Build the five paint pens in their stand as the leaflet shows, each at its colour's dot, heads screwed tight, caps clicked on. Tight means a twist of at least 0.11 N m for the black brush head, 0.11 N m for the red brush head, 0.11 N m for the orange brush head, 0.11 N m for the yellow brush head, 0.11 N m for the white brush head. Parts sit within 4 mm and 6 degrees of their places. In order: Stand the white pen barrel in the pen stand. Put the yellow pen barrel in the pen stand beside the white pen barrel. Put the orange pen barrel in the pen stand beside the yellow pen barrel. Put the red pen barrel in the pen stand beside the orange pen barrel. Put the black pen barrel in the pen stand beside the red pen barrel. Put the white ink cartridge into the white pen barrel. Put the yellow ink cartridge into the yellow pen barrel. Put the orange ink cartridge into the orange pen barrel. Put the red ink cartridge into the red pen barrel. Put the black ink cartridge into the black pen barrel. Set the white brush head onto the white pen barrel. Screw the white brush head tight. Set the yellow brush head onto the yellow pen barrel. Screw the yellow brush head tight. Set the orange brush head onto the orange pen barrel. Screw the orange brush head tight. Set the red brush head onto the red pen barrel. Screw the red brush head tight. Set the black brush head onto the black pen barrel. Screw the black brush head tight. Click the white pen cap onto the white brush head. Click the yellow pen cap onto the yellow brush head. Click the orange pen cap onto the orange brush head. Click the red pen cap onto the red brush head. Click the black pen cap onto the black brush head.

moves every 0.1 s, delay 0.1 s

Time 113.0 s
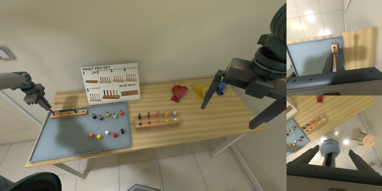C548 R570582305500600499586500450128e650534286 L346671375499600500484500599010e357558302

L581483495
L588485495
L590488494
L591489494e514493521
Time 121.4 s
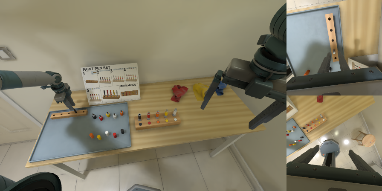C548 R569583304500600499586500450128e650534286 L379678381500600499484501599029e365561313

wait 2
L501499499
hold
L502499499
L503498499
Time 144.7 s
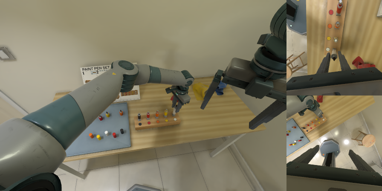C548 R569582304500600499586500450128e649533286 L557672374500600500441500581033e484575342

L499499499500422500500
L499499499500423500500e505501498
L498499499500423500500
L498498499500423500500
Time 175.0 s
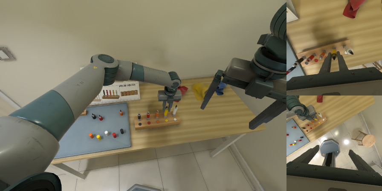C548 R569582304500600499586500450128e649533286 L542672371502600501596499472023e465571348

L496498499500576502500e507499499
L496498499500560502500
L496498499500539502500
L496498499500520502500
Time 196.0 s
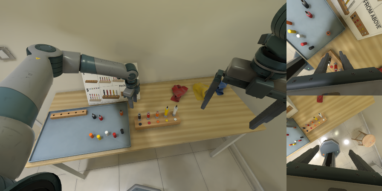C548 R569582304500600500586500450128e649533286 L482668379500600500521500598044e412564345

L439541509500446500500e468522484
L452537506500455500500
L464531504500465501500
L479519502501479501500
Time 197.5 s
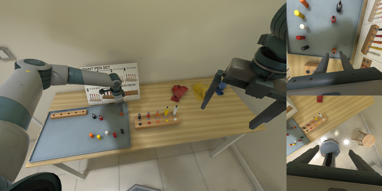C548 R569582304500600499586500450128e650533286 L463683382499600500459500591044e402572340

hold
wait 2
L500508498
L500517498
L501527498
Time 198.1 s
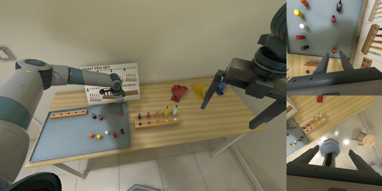C548 R569582304500600499586500450128e649533286 L463685382499600500459500591044e403573340

L502532498
L501533498
L499529498
L499519498
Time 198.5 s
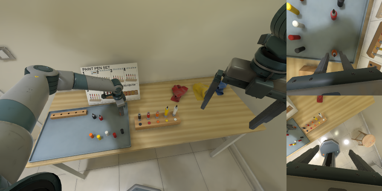C548 R569582304500600499586500450128e649533286 L463695381499600500459500591044e407580339

L499509499
hold
hold
hold
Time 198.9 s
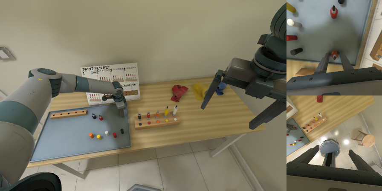C548 R569582304500600499586500450128e649533286 L463698381499600500459500591044e407582339

L499499499
L498499499500500500460e502498501
L498499498500500500460
L499499499500500500474
hold
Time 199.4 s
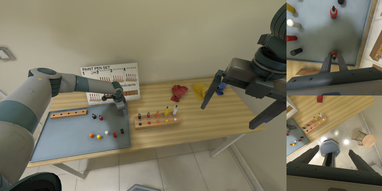C548 R569582304500600499586500450128e650533286 L463698381499600500459500591023e407581339

L500499499
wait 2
L501489498500494500500
L505478497500486500500
L517466495500472499500
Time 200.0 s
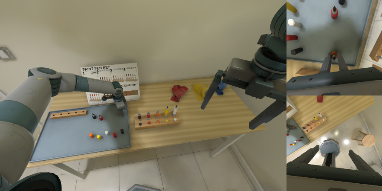C548 R569582304500600499586500450128e649533286 L463696381499600500454500589023e406580339

L531459494500461500500e508483508
L543456492500451500500e518482512
L551457491499446500500
L556459489499444500500
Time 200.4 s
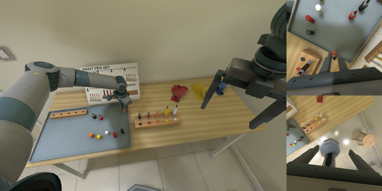C548 R569582304500600499586500450128e650533286 L475683379500600500418500558023e410574342

L559462487499443500500
L560464485500442500500e539492513
L561466485500442500500
L562466486500442500500
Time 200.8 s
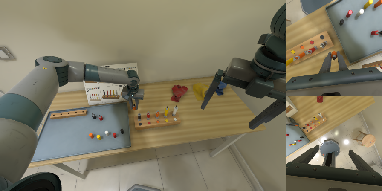C548 R569582304500600499586500450128e649533286 L496670375500600499400500491023e420571346

L563467488500442500500
L564470489500441500500e550496508
L564475488500442499500e554497507
L559485488501446499500
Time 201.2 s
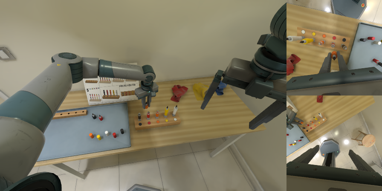C548 R569582304500600499586500450128e649533286 L514662372500600499421499439023e436570349

L552496488501452499500
L536508490501462500500
L521517493500471500500
L509515496500482499500
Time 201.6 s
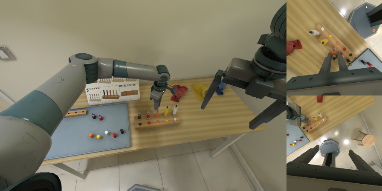C548 R569582304500600500586500450128e649533286 L527663370500600500456500410023e447573349

hold
L500503499
hold
hold
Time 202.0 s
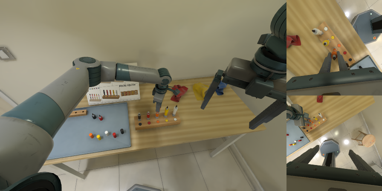C548 R569582304500600500586500450128e649533286 L528665369501600500464500407023e448575349

hold
L498500498
L496502498
L496506498
L496510499
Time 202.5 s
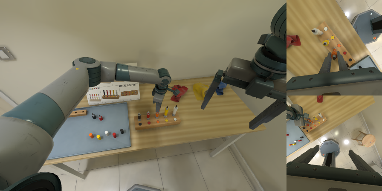C548 R569582304500600499586500450128e649533286 L528666369501600500464500407023e448576349

L497515499
L498518499
L499514499
L499508499
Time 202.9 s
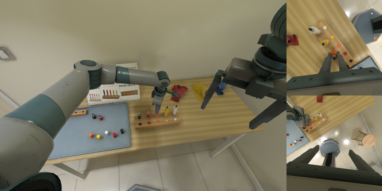C548 R569582304500600499586500450128e649533286 L528671369501600499464500407023e448579348

hold
L499502499501500500500
hold
hold
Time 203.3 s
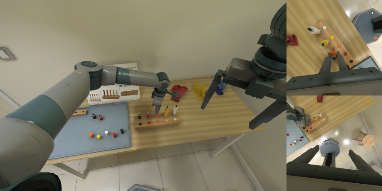C548 R569582304500600500586500450128e649533286 L528671369501600500464500407023e449579348

L498503499500523500500e504496501
L498503499500547500500
L498503499500566500500
L498503499500574500500e506493502
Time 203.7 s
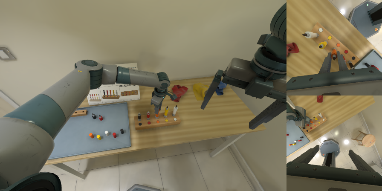C548 R569583304500600500586500450128e649534286 L528671369501600500432500427023e449577349

L498503499500577500500
L498503499500578500500
L498503499500578500500e505495501
L498503498501578500500
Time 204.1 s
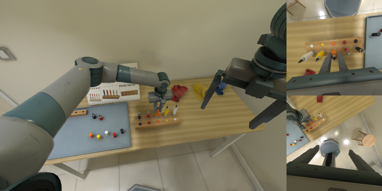C548 R569582304500600500586500450128e649533286 L527671369500600499401500512023e450575349

L499503498501578500500
L499502498500578500500e506494501
L499502498500578500500
L499502498500578500500
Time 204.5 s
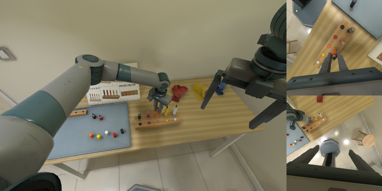C548 R569582304500600500586500450128e649533286 L528672369500600500435500576023e451572350

L498502498500578500500
L498502499500578500500e503498500
L498502499500578500500
L498502499500578500500e506495501
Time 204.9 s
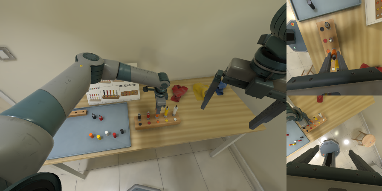C548 R569583304500600500586500450128e649533286 L527672369500600500525500597023e451571350

L498502498500578500500
L498502498500578500500
L498502498500578500500
L498502498500579500500e504499500
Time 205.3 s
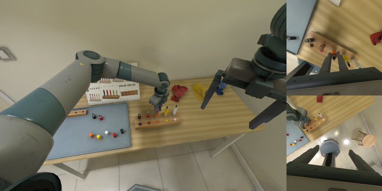C548 R569582304500600500586500450128e649533286 L527672369500600501584500555023e452569350

L498502498500579500500
L498501498500578501500
L498501499500578501500e505498500
L498501499500578501500
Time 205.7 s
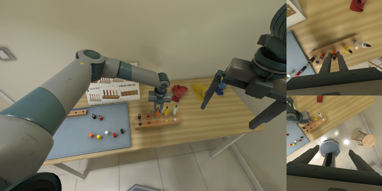C548 R569583304500600499586500450128e649533286 L528672369500600501596500473023e452568350

L498501499500577500500
L498501499500563500500e504499500
L498500499500544500500
L498500498500525500500
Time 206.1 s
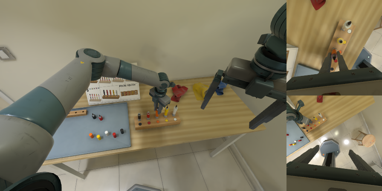C548 R569582304500600500586500450128e649533286 L528672369501600500552500414023e453567350

hold
hold
hold
L498500499500501501500
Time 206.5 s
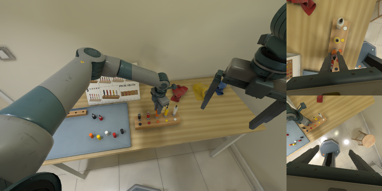C548 R569582304500600499586500450128e649533286 L527672369501600501546500411023e452567350

hold
hold
L498500499500500500515
L498500498500495500510
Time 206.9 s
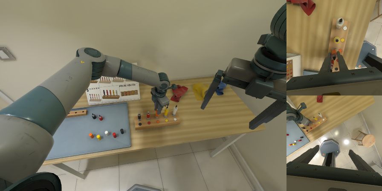C548 R569582304500600499586500450128e649533286 L527672369501600500546500411025e453567350

L497500499500475500500
L498499499500452500500e503503500
L499499499500435500500
L499499499500427500500
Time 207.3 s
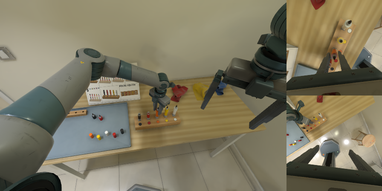C548 R569582304500600499586500450128e649533286 L527672369500600500577500436033e452567350

L499499499500424500500e501505499
L499499499500423500500
L499499499500423500500
L499500499500423500500e501505499
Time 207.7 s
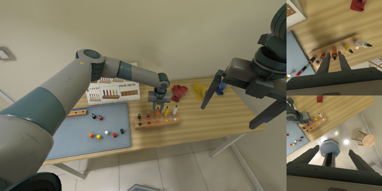C548 R569582304500600499586500450128e649533286 L527672369500600500599500514033e452569350

L499500499500423500500
L499499499500423500500
L499499499500423500500e501505499
L499499499500422500500
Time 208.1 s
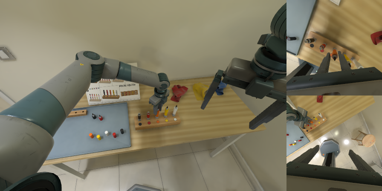C548 R569582304500600499586500450128e649533286 L527672369500600500555500584033e451570350

L499499499500422500500
L499499499500422500500e501506499
L498499499500423500500
L499499499500423500500
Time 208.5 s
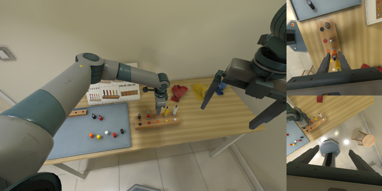C548 R569582304500600499586500450128e649533286 L527672369500600500473500596033e451571350

L499499499500423500500e499507498
L499500499500423500500
L498500499500422500500e501505499
L498499499500422500500
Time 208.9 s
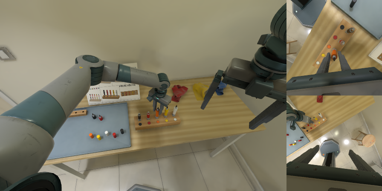C548 R569583304500600499586500450128e649533286 L527673369500600499410500543033e450574349

L499498500500422500500
L499499499500423500500
L499500499500423500500e500508498
L499500499500427500500
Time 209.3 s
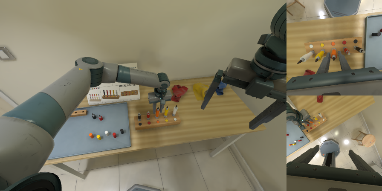C548 R569582304500600499586500450128e649533286 L527672369500600499408500461033e450576349

L499499499500434500500
L499499499500453500500
L499499499501473500466
L499500499501489500500
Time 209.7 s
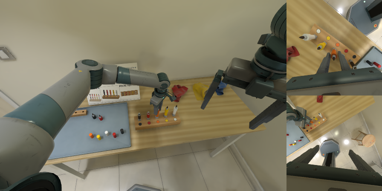C548 R569582304500600499586500450128e649533286 L527672369500600499445500416023e449578348

L499500499500500500500
L499500499500522500500
L499499500500545500500e503495501
L499499500500564499500
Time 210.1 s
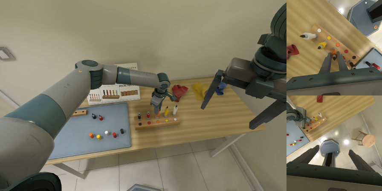C548 R569582304500600500586500450128e649533286 L527672369500600500432500426023e449577348

L499499499500572500500e505491502
L499499499500576500500
L499499498500577500500
L499499498500577500500e504494501
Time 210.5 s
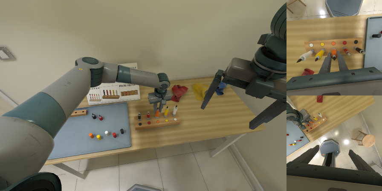C548 R569582304500600499586500450128e649533286 L527672369500600500400500509023e450575349

L498499498499577500500
L498499498499577500500e504495501
L498499498499578500500
L498499498499578500500e504494501
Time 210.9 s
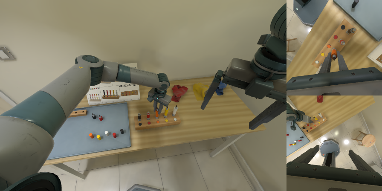C548 R569583304500600499586500450128e649533286 L527672369500600500433500574023e450573349

L499499498500578501500
L499499498500577501500
L499499498500577501500e505497500
L498499499499577501500
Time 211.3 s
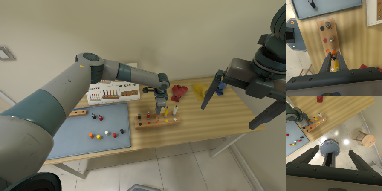C548 R569582304500600499586500450128e649533286 L527673369500600501511499599023e451571350

L498499499499577501500e504495500
L497499499499577500500
L497499499500578500500
L497499499500578501500e503496500
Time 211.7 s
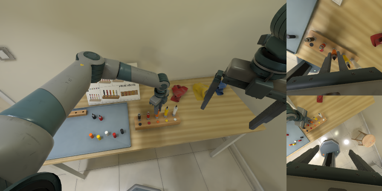C548 R569583304500600499586500450128e649533286 L527673369501600501588499548023e451570350

L497499499500578501500
L497499499500577501500
L497499499500577501500e505498500
L498499499500577501500
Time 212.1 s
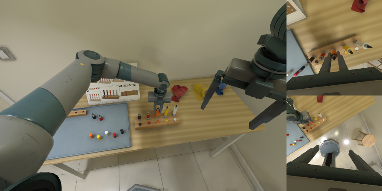C548 R569583304500600499586500450128e649533286 L527673369501600500597499476023e452569350

L498499499500576501500e506497500
L498499499500572501500
L498499499500554501500
L498499499500532501500
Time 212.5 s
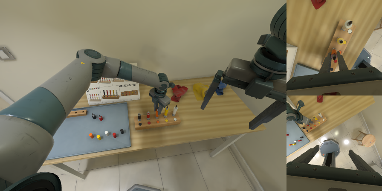C548 R569583304500600499586500450128e649533286 L527673369501600500552500415023e453568350

hold
hold
hold
hold
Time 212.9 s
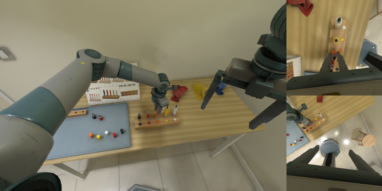C548 R569582304500600499586500450128e649533286 L527673369501600500542500409023e453568350

L498499499500499500514
L498499499500495500510
L499499499500475500500e503499500
L499499499500453500500
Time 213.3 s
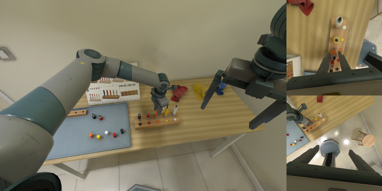C548 R569582304500600499586500450128e649533286 L527673369501600500548500412033e453568350

L499499499500435500500
L499499499500427500500e500504499
L498499499500424500500
L499498500500423501500
